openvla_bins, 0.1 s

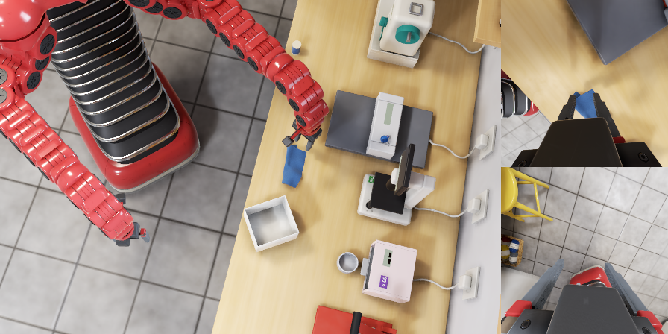R -350 211 1625, -2 32 95, -100 -2 -2, 80. L 164 -75 1719, -1 31 95, 74 64 -21, 34. Camera 1657, 2 -32 -95

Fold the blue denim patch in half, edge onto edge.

128 128 128 128 128 128 255 129 128 129 128 127 127 107
